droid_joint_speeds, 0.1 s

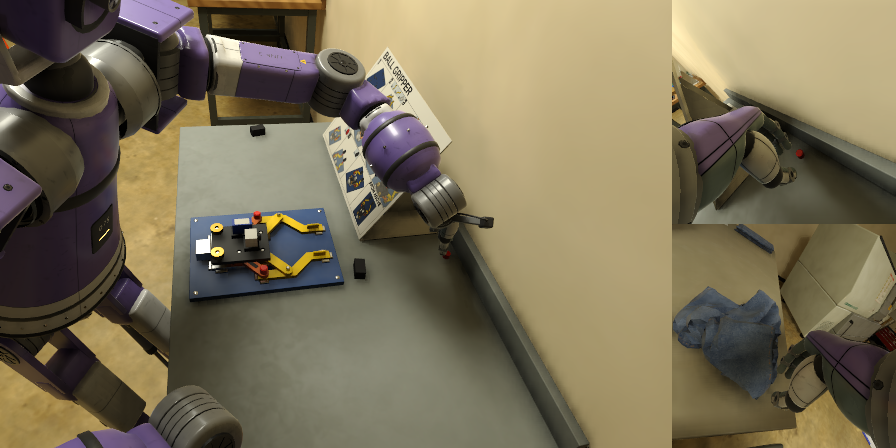R joints 72 72 -74 130 48 -113 144, 341 -361 929, 0 0 -100, 2 -100 0, 28, tips 15 25 124, 24 68 125, 6 69 125, -10 40 66. L joints 98 37 -97 77 49 -93 137, 590 296 914, 18 0 -98, -5 -100 -1, 27, tips 15 -26 124, 24 -68 125, 6 -68 125, -10 -40 66. Torso joints 475. Base. Camera 449 -392 1575, -10 71 -70, 97 23 10

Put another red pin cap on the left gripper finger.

[0.00, 0.00, 0.00, 0.00, 0.00, 0.00, 0.00, 0.70, 0.000, 0.000, 0.000, 0.000, 0.000, 0.000, 0.000, 0.000, 0.000, 0.000, 0.000, 0.000, -0.15, -0.33, 0.14, -0.93, 0.08, 0.08, 0.10, 0.72, 0.000, 0.000, 0.000, 0.000, 0.000, 0.000, 0.000, 0.000, 0.000, 0.000, 0.000, 0.000, 0.000, 0.000, 0.000, 0.00]
